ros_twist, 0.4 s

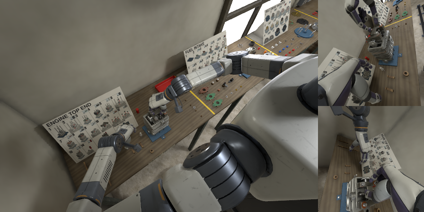R 426 120 251, 0 0 -100, 55 84 0, 14, tips 15 26 125, 15 66 126, 6 43 74, -10 40 66, -21 39 60. L 417 297 169, 0 0 -100, -67 74 0, 81, tips 15 2 124, 24 -95 125, 6 -95 125, -10 -40 66, -21 -39 59. Base. Camera 88 344 950, 44 -31 -84, -58 -82 0

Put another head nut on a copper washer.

right_twist: {linear: {x: 0.003, y: -0.192, z: -0.009}, angular: {x: 0.00, y: 0.00, z: 0.03}}
right_gripper: {position: 0.012}
right_thumb: {thumb_x: 0.001, thumb_y: 0.002, thumb_z: -0.001}
right_index: {index_x: -0.002, index_y: 0.004, index_z: 0.001}
right_middle: {middle_x: 0.001, middle_y: -0.001, middle_z: 0.000}
right_ring: {ring_x: 0.001, ring_y: 0.000, ring_z: -0.001}
right_little: {little_x: 0.000, little_y: -0.001, little_z: 0.002}
left_twist: {linear: {x: 0.000, y: 0.000, z: 0.000}, angular: {x: 0.00, y: 0.00, z: 0.00}}
left_gripper: {position: 0.082}
left_thumb: {thumb_x: 0.000, thumb_y: 0.000, thumb_z: 0.000}
left_index: {index_x: 0.000, index_y: 0.000, index_z: 0.000}
left_middle: {middle_x: 0.000, middle_y: 0.000, middle_z: 0.000}
left_ring: {ring_x: 0.000, ring_y: 0.000, ring_z: 0.000}
left_little: {little_x: 0.000, little_y: 0.000, little_z: 0.000}
cmd_vel: {linear: {x: 0.000, y: 0.000}, angular: {z: 0.000}}
